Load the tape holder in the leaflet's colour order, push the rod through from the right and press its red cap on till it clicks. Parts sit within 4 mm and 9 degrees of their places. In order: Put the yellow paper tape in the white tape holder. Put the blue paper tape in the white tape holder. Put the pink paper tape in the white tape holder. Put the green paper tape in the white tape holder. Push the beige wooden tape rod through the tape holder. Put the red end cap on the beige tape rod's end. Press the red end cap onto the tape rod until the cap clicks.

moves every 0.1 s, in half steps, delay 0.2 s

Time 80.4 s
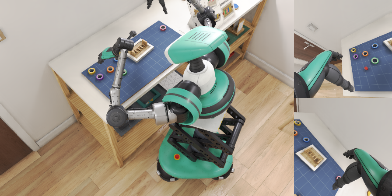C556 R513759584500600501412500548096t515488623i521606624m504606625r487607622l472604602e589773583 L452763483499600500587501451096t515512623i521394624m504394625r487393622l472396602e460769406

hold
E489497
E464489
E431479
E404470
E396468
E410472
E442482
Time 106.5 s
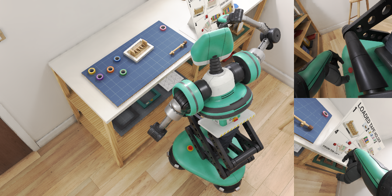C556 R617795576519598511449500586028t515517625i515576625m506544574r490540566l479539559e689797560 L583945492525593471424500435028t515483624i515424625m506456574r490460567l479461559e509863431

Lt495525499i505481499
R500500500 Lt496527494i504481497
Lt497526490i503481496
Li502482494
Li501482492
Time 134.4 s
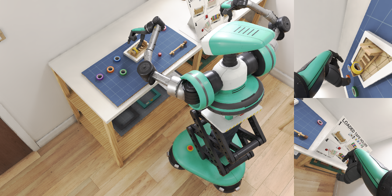C556 R617770576518598511449499586028t515517625i515576625m506544574r490540566l479539559e691771553 L473805556456576452574500433040t515491624i515416626m507456574r490459566l479461559e494785480

L470506484530500476500
L472508483530500476500
L470508481528500475500
L470510481528500475500
L469510483528500475500
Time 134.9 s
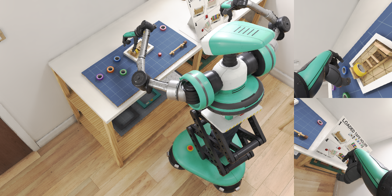C556 R617770576518598511449499586028t515517625i515576625m506544574r490540566l479539559e691771553 L466807554475593474574501433040t515491624i515416626m507456574r490460566l479461560e488790468

L472510483530500476500
L470508481530500476500e488512442
L470510481530500476500e490510442
L470510481528500475500
L470512481528500475500
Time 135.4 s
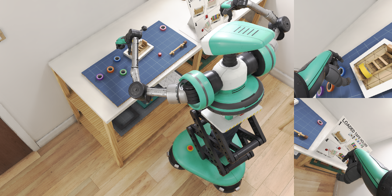C556 R617770576518598511449499586028t515517625i515576625m506544574r490540566l479539559e691771553 L459810550497600499574501433040t515491624i515416626m507456574r490460566l479461560e484794453

L469512483528500475500
L470512484531500475500
L470510484531500475500
L472512483530500476500
L473512484528500475500
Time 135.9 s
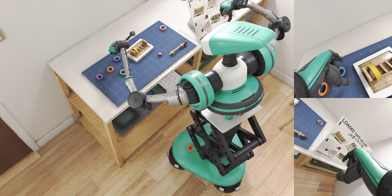C556 R617770576518598511449499586028t515517625i515576625m506544574r490540566l479539559e691770553 L452813547522594526574501433040t515491624i515416626m507456574r490460566l479461560e484797441

L475512486526500478500
L479508487520500483500
L486504491513498490500
hold
L500500500501500499500
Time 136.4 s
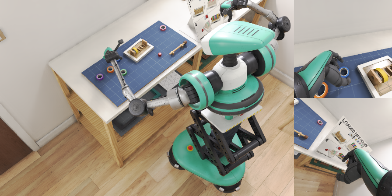C556 R617770576518598511449499586028t515517625i515576625m506544574r490540566l479539559e691770553 L447815545537582542574501433040t515491624i515416626m507456574r490460566l479461560e486801436

hold
hold
L501514496t500496500i500504500
L501528496
L501534496t500496500
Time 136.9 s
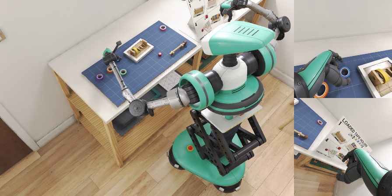C556 R617770576518598511449499586028t515517625i515576625m506544574r490540566l479539559e691770553 L446815544538581544575501433040t515491624i515416626m507456574r490460566l479461560e486801435

L501528499t500496500i500505500
L500518500
L500510500t500496500i500505500
Lt500496500i500506500
Li500506500
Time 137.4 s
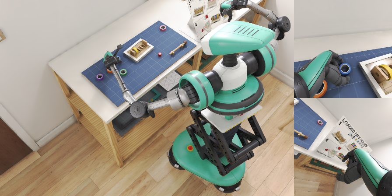C556 R617770576518598511449499586028t515517625i515576625m506544574r490540566l479539559e691770553 L446822544538581544575501433030t515485624i515423626m507456574r490460566l479461560e487803434

Lt500495500i500506500
Lt500497499i500504499
L501498501499500501500t500491499i501509498m500500498r500500498l500500499
L503482503491500508500t500486498i501514497m500500497r500500497l501500497
L504460504482500515500t500489499i501510498m500500497
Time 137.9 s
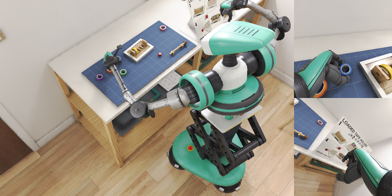C556 R617770576518598511449499586028t515517625i515576625m506544574r490540566l479539559e691770553 L446822544538582543575500433026t516483624i515428626m507456574r490460566l479461559e487803434

L510446507474500522500t500491499i500508498m500500497r500500497l501499497
L517444511472500525500t501493499i501507499m500500497r500500497
L528450517470500527500t501491499i501508499m500500497l500500498
L535456521469500525500t501490498i502510498m500500497r500500497l500500498
L544464527469500525500t500489498i501512497m500500497l500500498
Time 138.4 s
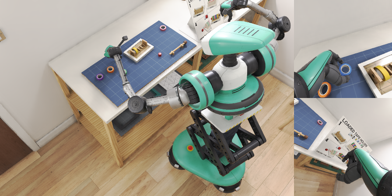C556 R617770576518598512449499586028t515517625i515576625m506544574r490540566l479539559e691770553 L449811546521594525575501433025t515483625i515428626m507456569r490460561l479460555e484797441

L549468533469500525500t500487498i501513497m500500497r500499497l500499498
L554470531470500527500t501485498i501514497m500500497l500499498
L554472531470500527500m500500497
L554476531469500525500m500499498r499499499l500499499
L554482534469500525500r499499499l500499499
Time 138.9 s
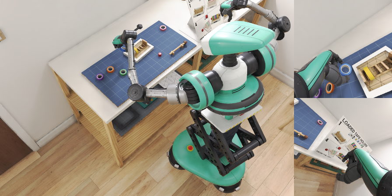C556 R617770576518598512449499586028t515517625i515576625m506544574r490540566l479539559e691770553 L461804552498600499575501433025t515482624i515429625m507456564r491459557l479459552e485791458

L554486534469500525500
L555490533470502527500t501487498i502512497r500499499e524472569
L556492531470502527500t500492499i501508499e528472568
L554498529470500527500t500494499i501506499r500499500e534476565
L545508526469500525500m500500501l500500501
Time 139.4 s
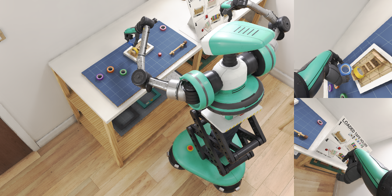C556 R617770576518598511449499586028t515517625i515576625m506544574r490540566l479539559e691771553 L474800559474593473574501433025t515482624i515429625m507455563r490458556l478458551e491785476

L534520520470500524500t500494499r500500501
L520540511472500525500m500500502
L510550504474500522500l501501501
L503552500483500514500
L500540500
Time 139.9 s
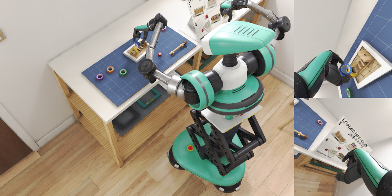C556 R617770576518598511449499586028t515517625i515576625m506544574r490540566l479539559e691770553 L481807562455575452574501433026t515483624i515429626m507455565r490458557l478459552e500784488

L500522500499500501500
L500508500
hold
hold
hold
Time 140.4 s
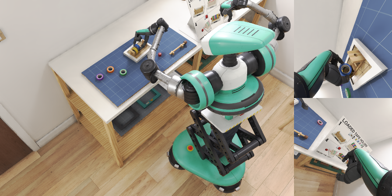C556 R617770576518598511449499586028t515517625i515576625m506544574r490540566l479539559e691770553 L481812562453573449574501433026t515483624i515429626m507455565r490458557l479459553e501786488

hold
L497498500
L496500499500498500500
L497502497
L499504496
L497504497
L499506499497500503500
L503508503493500507500
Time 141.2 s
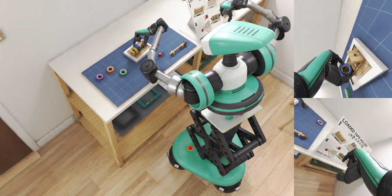C556 R617770576518598511449499586028t515517625i515576625m506544574r490540566l479539559e691770553 L480813562454573449575501434026t515483624i515429626m507455565r490458557l479459553e500786488

L506510506489500508500
L506508506489500508500
L504508504490500510500
L503508503490500510500
L503506503493500507500
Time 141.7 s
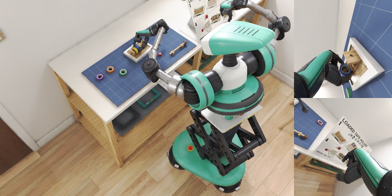C556 R617770576518598511449499586028t515517625i515576625m506544574r490540566l479539559e691770553 L481815562450566444575500434026t515483624i515429626m507455565r490458557l479459553e504786491

L501502501
hold
hold
Lt500497500i500503500
L500502500t499500500i500501500
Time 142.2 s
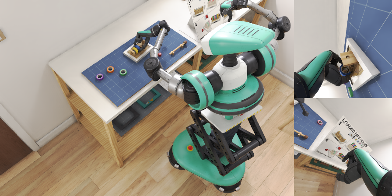C556 R617770576518598511449499586028t515517625i515576625m506544574r490540566l479539559e691770553 L481816563447561441575501434026t515483624i515429626m507455565r490458557l479459553e505786492

Lt500501500i500499500
Lt500502500i500498500
Lt500502500i500498500
Lt500503500i500497500
Lt500507500i500490500m500501503r500502502l500500502
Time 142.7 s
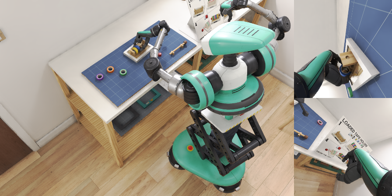C556 R617770576518598511449499586028t515517625i515576625m506544574r490540566l479539559e691770553 L481816563447561441575501434029t515485624i515427626m507455565r490458557l479459553e505787492

Li500490500m500501505r500502504
Lt500503500m500501507r500503504l501503503
Lr500500505l501502503
L500484500m500500504r500500504l501501503
L500458500r500499504l500500502
